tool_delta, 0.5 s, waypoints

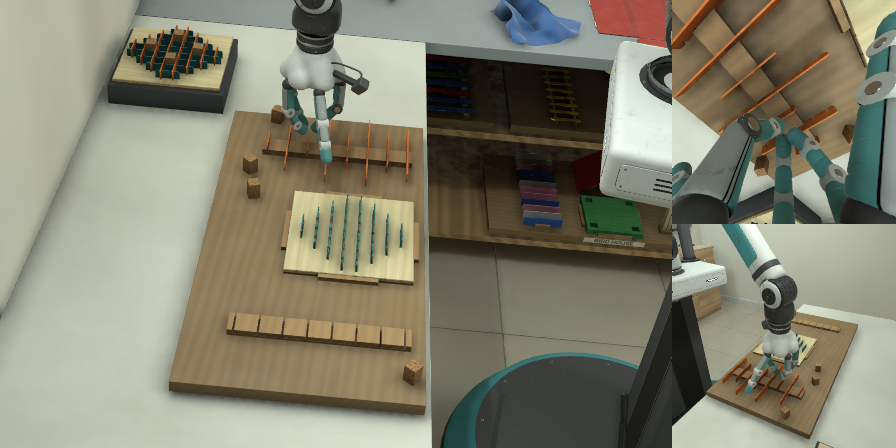R 28 984 1486, 0 100 0, -100 0 6, 7, tips 0 -11 146, 112 -36 130, 7 9 147, -7 9 147, -113 -37 129. Camera 1068, 5 63 78, 100 -7 0

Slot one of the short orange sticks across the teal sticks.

R496500511500500500499t500500500i502499498m499500500r500500500l501501501
